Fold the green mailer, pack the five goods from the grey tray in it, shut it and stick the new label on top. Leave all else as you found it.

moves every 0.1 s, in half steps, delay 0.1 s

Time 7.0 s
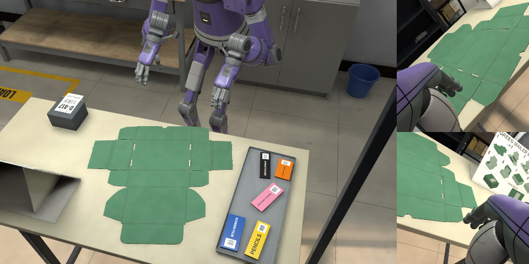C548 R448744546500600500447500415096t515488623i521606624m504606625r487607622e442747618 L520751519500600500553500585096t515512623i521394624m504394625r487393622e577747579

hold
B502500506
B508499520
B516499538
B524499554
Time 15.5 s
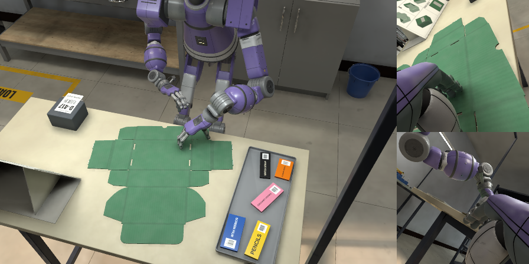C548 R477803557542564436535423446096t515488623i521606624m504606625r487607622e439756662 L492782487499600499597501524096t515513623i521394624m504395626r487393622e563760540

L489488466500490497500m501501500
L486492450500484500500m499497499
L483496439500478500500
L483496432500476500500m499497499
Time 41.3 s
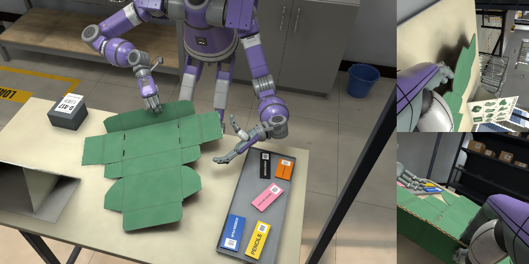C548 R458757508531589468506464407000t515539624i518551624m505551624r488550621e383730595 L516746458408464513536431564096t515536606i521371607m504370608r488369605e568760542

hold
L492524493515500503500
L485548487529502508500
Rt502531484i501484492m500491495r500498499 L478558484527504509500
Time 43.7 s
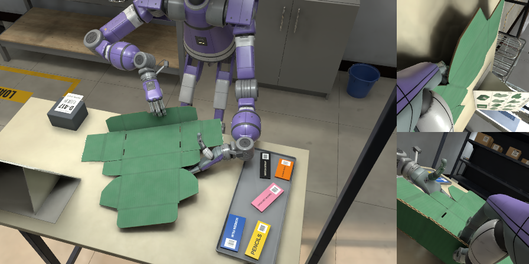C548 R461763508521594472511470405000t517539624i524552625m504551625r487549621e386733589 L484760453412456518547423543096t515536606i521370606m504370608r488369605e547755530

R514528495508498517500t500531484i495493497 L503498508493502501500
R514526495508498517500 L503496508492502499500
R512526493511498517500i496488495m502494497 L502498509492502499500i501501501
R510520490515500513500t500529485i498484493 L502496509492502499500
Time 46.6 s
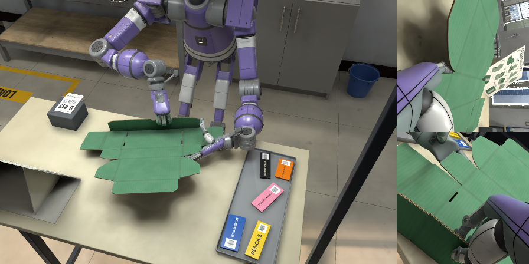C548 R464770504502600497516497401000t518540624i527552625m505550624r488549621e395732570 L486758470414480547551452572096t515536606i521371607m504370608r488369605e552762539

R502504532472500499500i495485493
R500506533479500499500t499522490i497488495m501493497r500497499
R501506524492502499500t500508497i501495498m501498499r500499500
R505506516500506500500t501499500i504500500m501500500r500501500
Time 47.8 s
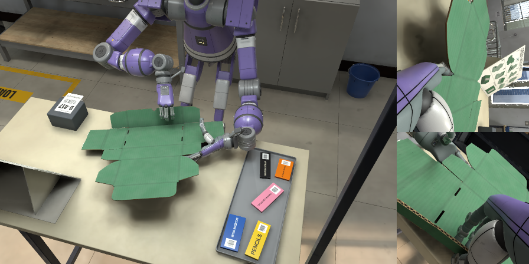C548 R467773513500599489505489401014t516532623i524561625m503562625r488559621e397740574 L486758470414480548551452571096t515536606i520370607m504370608r488369605e552762539

R501508484510502500500t499490501i498509500m500508501r500510500 Li501501500
R501508482510500500500t499495501i499504500m500503501r500504500
R501510482510500500500t499491500i499507500m500507500r500507500
R501514482508500501500t500486500i500510500m500510500r500510500
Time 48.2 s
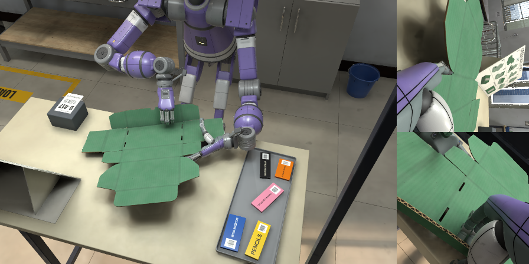C548 R467775511500600496503496400030t515523624i521568625m504568625r487568621e399739571 L486758470414480547551452571096t515536606i521369606m504370608r488369605e552762539

R498520484t500480499i500515500m500515500r500515500 Li501502501
R499526488t501476498i500520500m500517500r500517500
R499526496t501475497i500521500m500517500r500517500
R500524497t500484499i500525498m500517500r500515500 Li500501501
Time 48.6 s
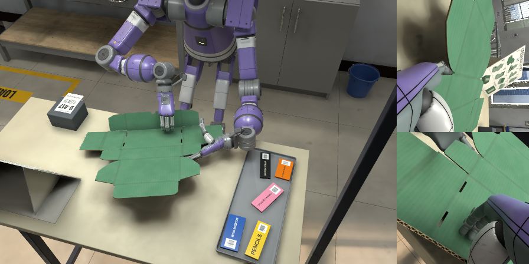C548 R467779508500600500503500400065t515503624i521583625m504583625r487584622e401740569 L486758470414480547551452571096t515536606i522370607m504370608r488369605e552762539

R499530498t500493500i500530494m500519499r500517500
R499534498i501529492m500520499 Li500505504
R499532498m501518498 Li499508506
Ri500503499m500520499 Li499509507
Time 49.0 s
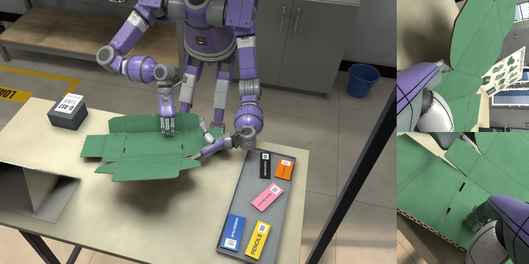C548 R468781507500600496503496400096t515487623i521613620m504597624r487606622e401742571 L487758470414480547550452572096t515536606i522365603m504369608r488369605e552762539

Ri500493504m500522499 Li499509507
Ri500491505m501523499 Li499509507
Ri500493503m501524499 Li499509507
Rm501520498 Li499509506
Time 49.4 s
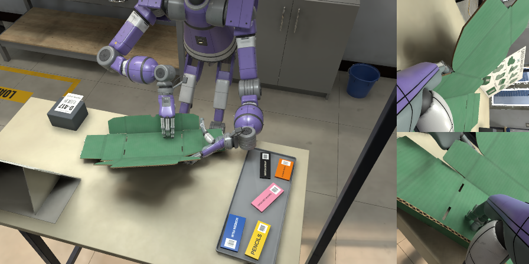C548 R468781507500600496503496400096t515487623i521609623m504603624r487606622e401742571 L486758470414480547550452572096t515536606i522368606m504369608r488369605e552762539

Lm501502501
Rm500509498 Li499507504
Rm500502500 Li499506503
Rm500497501 Li499505503
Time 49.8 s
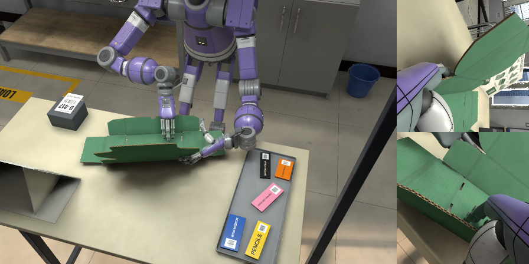C548 R468782507500600496503496400096t515487623i521606624m505621622r487606622e401742571 L486759470414480547550452572096t515536606i521372608m504369608r488369605e552762539

Rm500494502
Rm499491503 L497502502498502501500i499504502
Rm499490504 L497510502490506500500i500503502
Rm499487504 L495518504482512499500
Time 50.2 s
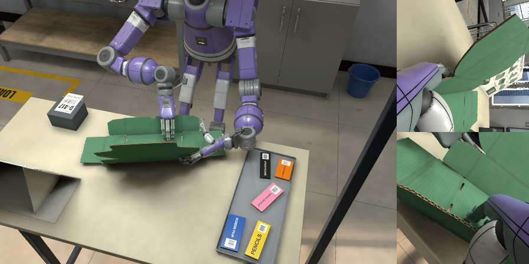C548 R468782507500600497503497400096t515487623i521605624m504620622r487606622e401742571 L486759470414480547551452572096t515536606i520372608m504369608r488369605e552762539

Rm500485504 L493518511476514498500i500503502m500502501
Rm500484504 L491514517472512499500m500501501
Rm501484503 L491508525468510497500
Rm501485503 L491506527466510499500m500499500
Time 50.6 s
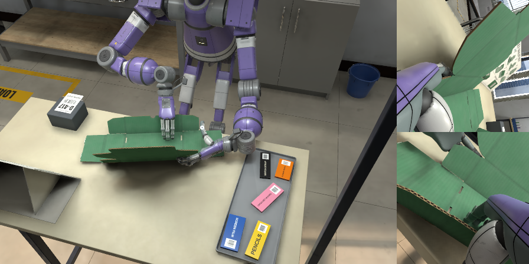C548 R467782507500600497503497400096t515488623i521605624m503613624r487606622e401742571 L486763472417489555555463575096t515536606i520371607m504370609r488369605e551761537

L494506528467510500500i502504503
Rm502489503 L496506528470508500500i503504503
L498504530476506498500i504504503
L499502531480506498500
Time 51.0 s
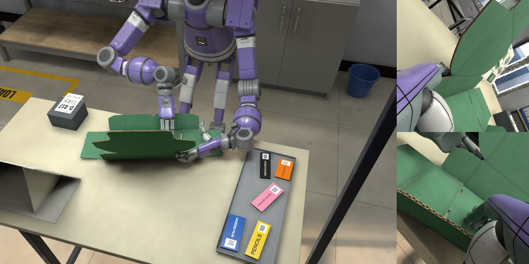C548 R467782506499600496502496400096t515488623i521606624m503605625r487606622e401742571 L485765477420503560558479578096t515536606i519370607m504369609r488369605e552763540

Rm502494502 L497500532485506497500i504504503
Rm502496501 L495502532486506495500
L495504532488506494500i503504503
Rm503497501 L495508529488506494500m500501500
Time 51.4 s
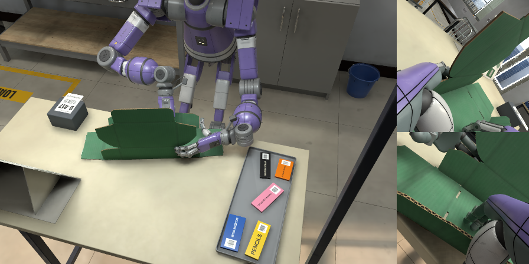C548 R467782507499600497502497400096t516488623i521606624m503602626r487606622e401742571 L485766483422513561560486579096t515536606i521371607m504369608r488369605e554765544

Rm503498501 L495510529489506493500i502503502
Rm503499502 L495512526489504493500
L496510518i500501501m499502501
Rm502500501 Li499501500r499502501
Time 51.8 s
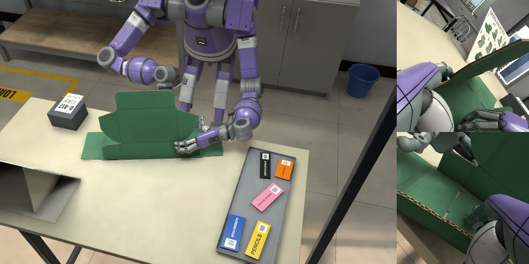C548 R467782507499600497502497400096t515488623i521606624m504603625r487606622e401742571 L485768488424521561560490579096t515536606i524373609m505368607r488367603e556767548

L498504504502504499500i499500500r499503502
Rm503501501 L498504504i498500499m499503501r499504502
Rm503502501 Li498499499
Lm498503502r498504503
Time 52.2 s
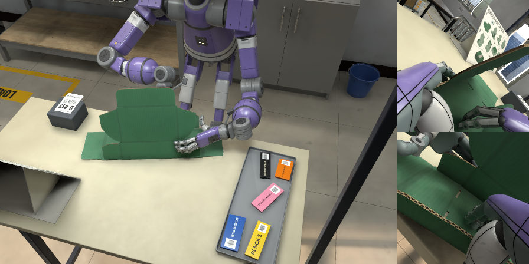C548 R467782507499600497502497400096t515488623i521606624m504603625r487606622e401742571 L485768488424523561561491579096t515536606i523372608m505369607r488367603e556767549

R501514502t500503501i500493501m501497500r500498500 Li499499499r498504503
R501508492514500499500t500505501m500496500r500496500 L498504504i500499500m498503503r498505504
R501502482522502498500t500507501i500492501m500493500r500493500 Li500499500m499504503
R499502483t500511501i500494501m500489501r500490500 Li500499500
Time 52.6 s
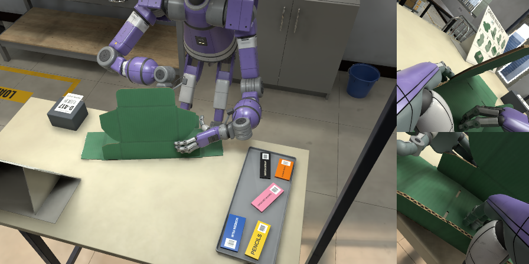C548 R467782506500600500501500400093t516491624i521599625m504600625r487603622e403741568 L485768488424523561561491579096t515536606i521371607m504369608r488368603e556767549

R500506487510500500500t499501500i500492500r500489500 Lr499505504
R500508490i500489500m500490501r500489500
R499508493i500489500m500488501r500489500e502492493
R499508496500498500500i500488500m500488500r500489500 Lr498505503
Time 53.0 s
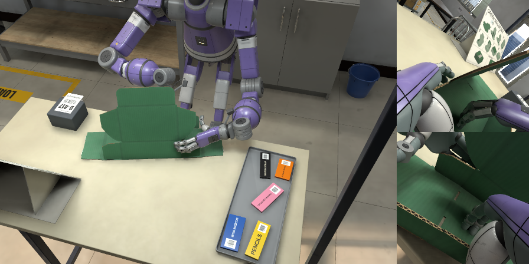C548 R467781503500600505501505400081t515494624i521590625m504590625r487591622e404740566 L485768488424523561561491579096t515536606i521370607m504370609r488369604e556767549

R500508500494498499500i500488500m500488500r500488500
R499504508484500499500i500488500m500488500r500488500 Lm499502501
R498502514477502500500t500508502i500499500m501500500r500495500
R498502517473500501500t500510502i500502500m500503500 Lm499501500
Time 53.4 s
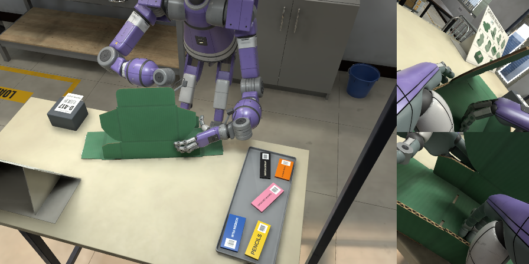C548 R467781502500600499502499400067t515493624i521575626m504575625r487576622e403740568 L485768488424523561561491579096t515536606i521370607m504371609r488370605e556767549

R499500518470500500500
R499500518469500499500t500508500i500498499m500498499r500498500
R499502518469500499500 Lr498503502
R500504520467500500500m500498500e489518541 Lm499500500r499501501
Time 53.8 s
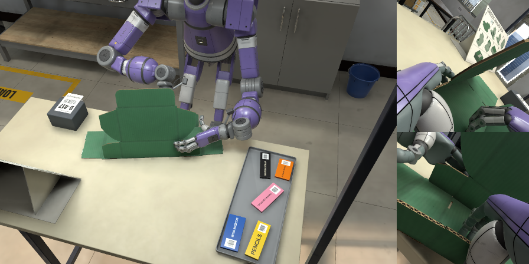C548 R467780505500597477501477403057t515504626i521575625m504576625r487574622e399745578 L485768489424523561561491579096t515536606i521370607m504371608r487371606e556767549

R501504517469500499500t501502500i500498500m500499500r500498500
R499506516469500499500t501502500i500497500m500498500r500497500
R500504513469500499500t500503500m500497500 Lr501498498
R500502513467500500500i500498500r500498500 Lm500499500r501497498
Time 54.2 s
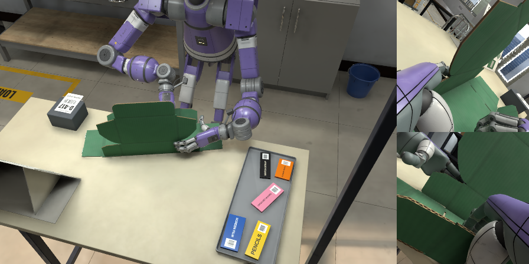C548 R467780508501591459501459409053t515506625i521573625m504575625r487571622e398748584 L485768489425523562561490578096t515536606i521369606m503370608r486372606e556767549

R499502511467500500500t500503499i500498500m500498500r500498500 Lm501499500
R499504508470500500500t500504499i500497500m500497500r500497500 Li500502501
R500504510470500500500t500506500i500496500m500496500r500497500
R500504510469500499500t500509500i500494500m500494500r500495500e505514526
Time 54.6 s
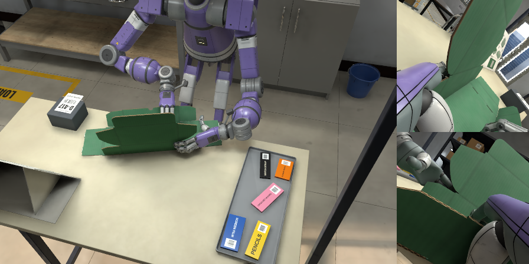C548 R467780509501580440501440420048t515508625i521570625m504571625r488568622e398752592 L485768489425523562561490578096t515536606i521369606m504370608r487369605e556767549

R499504508469500499500t500508500i500495500r500495500 Li501501501
R500502503480500500500i500496500m500496500r500496500
hold
R499500496497500500500m500499500
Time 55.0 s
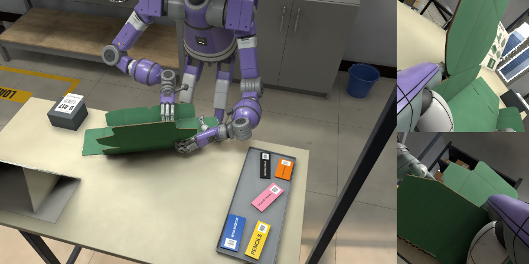C548 R467780511501568426501426432038t515512625i521564625m504565625r488562622e399754597 L485768489425523562561490578096t515536606i521370607m504370608r487369605e556767549

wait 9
Li501501500
hold
hold
L500500500501500502500
L501494494506500505500
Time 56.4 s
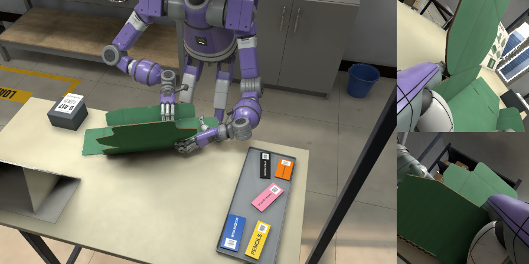C548 R467780511501567426501426433037t515512625i521563625m504564625r488562622e399754597 L485768489425523562561490578096t515536606i521370607m504370608r487369605e556767549

L499488493513502507500
L499488498i500501501
L499496508501502502500
L499504516496502498500
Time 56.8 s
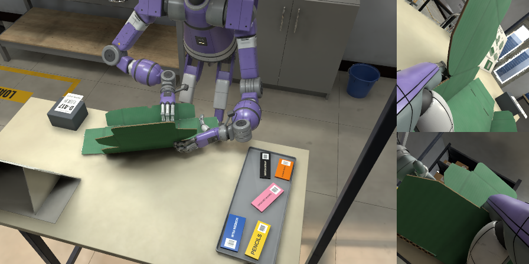C548 R467780511501567426501426433037t515512625i521563625m504564625r488562622e399754597 L484766488425516564562487577096t515536606i521371607m504370608r487369605e555767547

L499508518492504496500
L499510521491504495500
L499512521491502495500
L500516520494502495500i500502502
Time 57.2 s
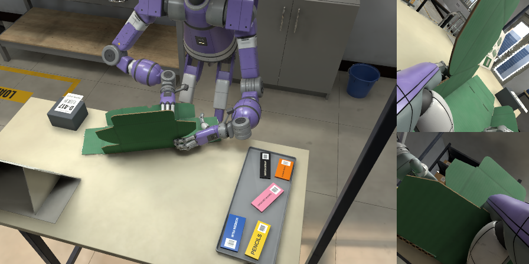C548 R467780511501567426501426433037t515512625i521563625m504564625r488562622e399754597 L484767492426521564563489577096t515536606i521370606m504370608r487369605e556768550

L502516519494502495500
Rt501506500 L500510513
Rt501508499i500499499 L499504506499502498500
Rt501509499i500498499m500499499 Li499504503
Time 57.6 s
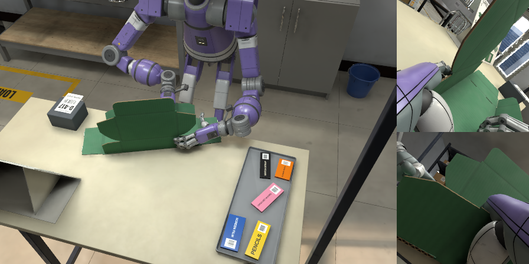C548 R467780511501567426501426433037t515512625i521563625m504564625r488562622e399754597 L485770495427526563563491577096t515536606i522369606m504370608r487369605e558769553

Rt501510499i500498499
Rt501511500i500498500 Li498504503
Rt501512499i500498500m500499500
Rt501513499i500498500
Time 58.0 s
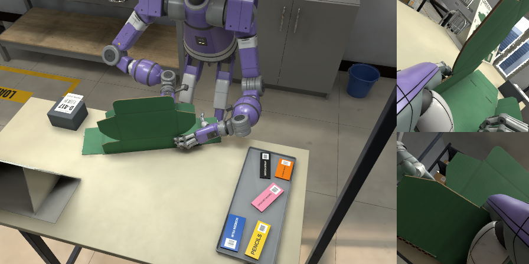C548 R467781511501567426501426433034t515513624i521561624m504563624r488562622e399754597 L485770496427526564564491577096t515536606i522369607m504370608r487369605e558769553

Rt501514498i500498499m500499500
Rt501514498i500498499m500499499 Li499504502
Rt501515498i500498499
Rt501521497i500496500m500496500r500499500
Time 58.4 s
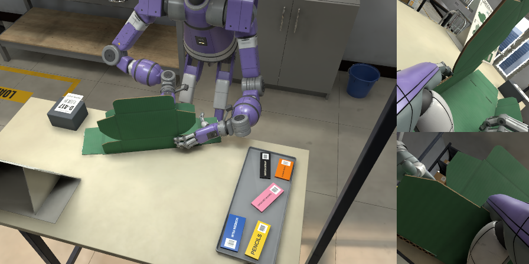C548 R467781511501568426501426432030t515515624i521558623m504562623r488562622e399754597 L485770496427526564564491577096t515536606i521370607m504370608r487369605e558769553

Rt501522497i500493499m500493500r500494500 Li498504502
Rt501523496i500493499
Rm500496499
Ri500498499 Li499503502
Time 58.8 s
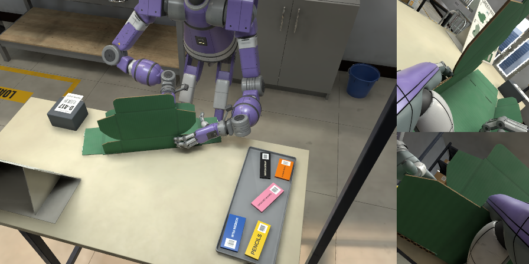C548 R467781512501568427501427432022t515517624i521551622m504555623r488557622e399754597 L485770496427526564564491576096t515536606i521371607m504370608r487369605e558769553

hold
Rt502522496 Li499502502
Rt502523495i500499500
Rt502524495m500499500
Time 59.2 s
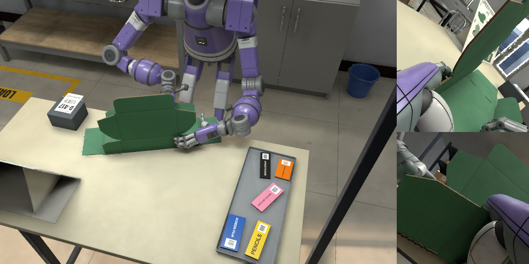C548 R467781512501568427501427432019t515517624i521549621m504555623r488556622e399754597 L485770496427526564564491577096t515536606i521370607m504370608r487369605e558769553

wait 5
Rt502525494i500499499 Li500503502
Rt502526494
Rt502527493i500499499m500499499
Rt502526493
Rt502527493i500499500
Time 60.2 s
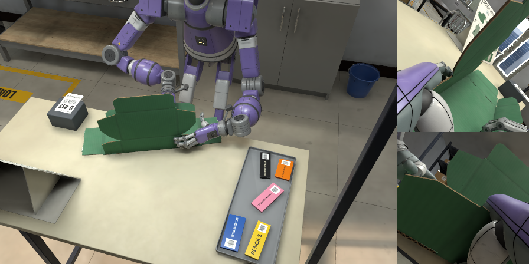C548 R467781512501568427501427432017t515519624i521547620m504553622r488556622e399754598 L485770496427526564564491577096t515536606i521370607m504370608r487369605e558769553

Rt502527493
Rt502528492i500498499
Rt503529492m500499500
Rt503530491
Rt503531491i500499500
Rt503530491
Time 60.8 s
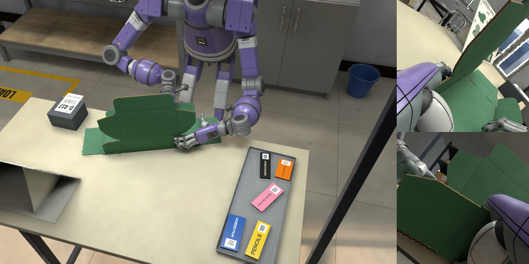C548 R467782512501568427501427432014t515520624i521545619m504552622r488556622e399754598 L485770496427526564564491577096t515536606i521370607m504370608r487369605e558769553

hold
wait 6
Li499503501
hold
hold
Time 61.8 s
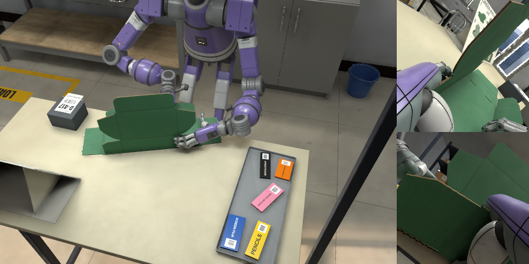C548 R467782512501568427501427432013t515520624i521545619m504552622r488556622e399754598 L485770496427526564564491576096t515536606i521370606m504370608r487369605e558769553

Li499503502
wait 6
Li500503503
hold
Rt502529492
Rt502524494i500505502m500504501r500503500 L498496497510496503500
Rt501519498i500510504m500505502 L498490494522490508500i499503502
Rt500513500i500515505m500508503r500505500 L495486491529486511500
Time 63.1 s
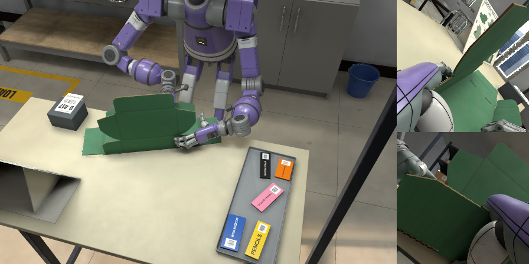C548 R467782512501568427501427432016t515520624i521547620m504554622r488558622e399754598 L484769495426523563562489577096t515536606i521371608m504370608r487369605e557769553

R497492490t500511500i500514504m500509502r500506500 L495484491531484511500
R497494492t500508499i500515502m500512501r500509500 L495482491531486511500
R498496494t500515498i500505501m500504501r500503500 L497482492530486512500i501501501
R496496495t500511498i500506500m500506501r500506500 L497486487530486510500
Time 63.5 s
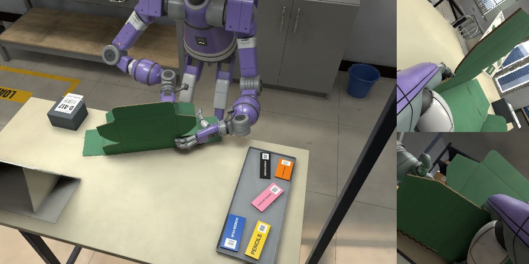C548 R467781512501568426501426432033t515518625i521566625m504566625r488566622e399754598 L483765493418503557555476580096t515536606i520372608m504370608r487369605e556770556

R498496497t500514497i500502500m500502500r500503500 L498492481533488507500i501500500
R496496505t500508498i500507500m500507500r500508500 L498494474535492506500
R497494515t499512497i500502500m500502500r500502500 L498494474534492504500i501499499
R496494524t499505498i500506500m500506500r500506500 L498496474534492504500i500499499
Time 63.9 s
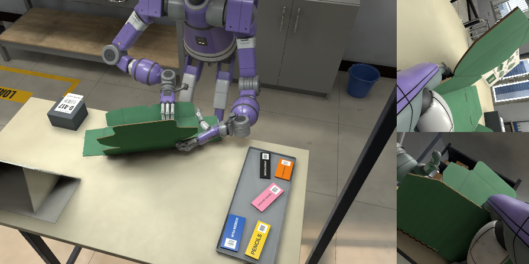C548 R467781513501567426501426433035t516521624i521571625m504571625r487572622e399754598 L483763489414486550551460576096t515536606i521372608m504370608r487369605e554771556

R496494528t499505499i500502500m500501500r500501500 L499498476534492504500
R496490528503496500500t499496500i500507500m500506500r500506500 L499498483522494503500i500499499
R495484529508490501500t499499500i500501500m500501500r500501500
R494480525511488501500t499496500i500502500m500502500r500502500
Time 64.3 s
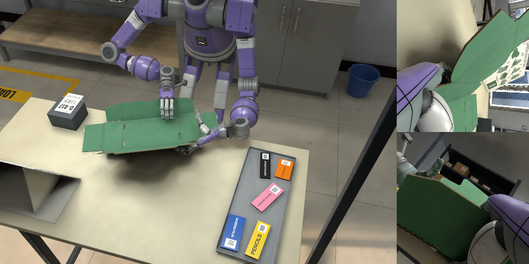C548 R466779519503568427502427432039t515522624i521576625m504576625r487576622e397753602 L482762484413475542549447569096t515536606i521370607m504370608r487369605e553770555

R492480522514488502500t500500501i500498500m500498500r500498500 L500500500500500500500
R486480518517492502500t501502500m500499500r500494500
R482482516518496501500t501508499i500496499m500498499r500497500
R487486510514500502500t501514498i500493499m500496499
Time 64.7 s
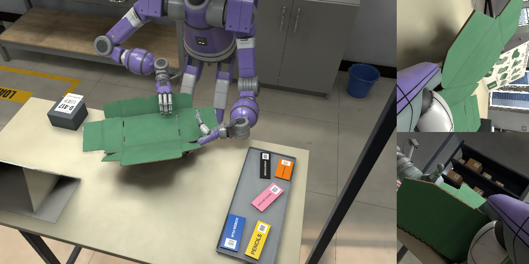C548 R464775523506576435508435425038t515521624i521575625m504575625r487573622e391746604 L482762484413475542549447569096t515536606i521370607m504370608r487369605e553770555

Rt500498500i500499500m500499500
Rt500493501
Rt500490502
Rt500496500
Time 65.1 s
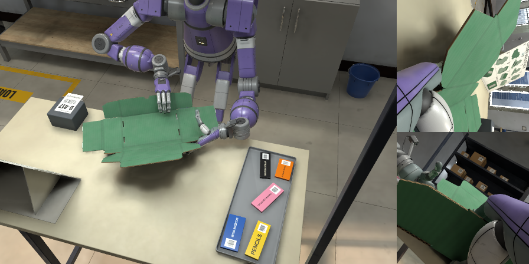C548 R463774524506579438509438422037t515521624i521573625m504573625r487573622e389744604 L482762484413475542549447569096t515536606i521370607m504370608r487369605e553770555

hold
Ri500501500m500501500r500502500
R498508501496494498500t500497500i500505500m500504500r500505500e492490503
R496520505490488497500t500499500i500502500m500502500r500502500e488484514
